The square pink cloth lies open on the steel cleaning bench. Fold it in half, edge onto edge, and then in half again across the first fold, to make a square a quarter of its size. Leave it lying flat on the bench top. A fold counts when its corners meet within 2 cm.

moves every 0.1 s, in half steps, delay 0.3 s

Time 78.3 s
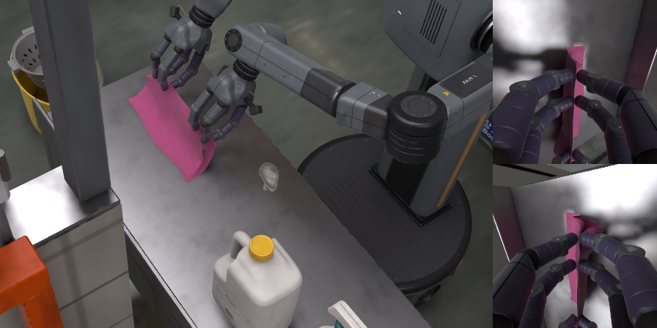C555 R480885578453583469569556546000t522496677i522515677m478512677r478493677e540805699 L506885540453583469431444454000t521510676i522492675m478491675r478509677e598797480

R547532532 L547532532
R533524524 L535524524
R522516518t500503498i500494498 L523514516t501474486i500534479m500535480
R511506506t500498499i500497499m500499499r500500499 L511508506t501482490i500524486m500525486r500473484
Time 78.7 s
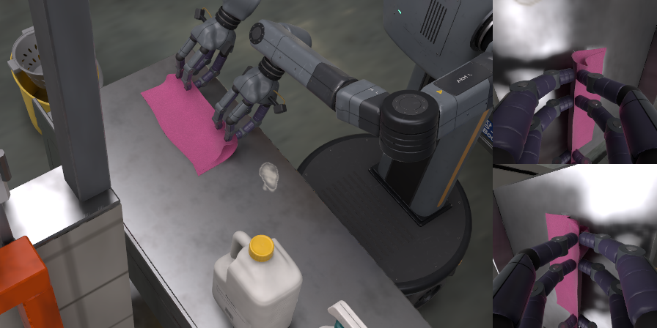C555 R493894586451581468568558545000t522496677i522515677m478512677r478493677e550807706 L519894548452582468432442455000t521510676i522492676m478491675r478509677e596800483

R502502502t500490499i500502499m500505499r500492499 L504502501500500500500t501498496i500504496m500504496r500495494
Rt500484499i500507499m500509499r500487499 Lt501510499i500488500m500490500r500511498
R500500500m500509500r500487500 Lt501511500i500486501m500486501r500513499
L500500500t501511501i500486502m500486502r500514501
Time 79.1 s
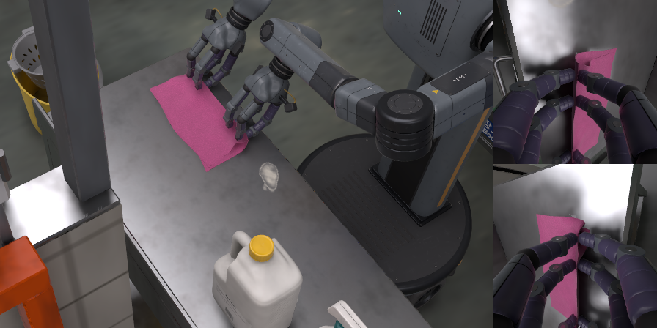C555 R498897589451582469568558545001t522494677i522514677m478512676r478492677e552807708 L523897551452582468432442455000t521511676i522492675m478491675r478509677e595801484

Lt500504501i500494501m500494501r500506501
hold
Rt500496500i500503500m500503500r500497500 Lt500502500i500498500m500498500r500502500
R505498503 L505498503t500502500
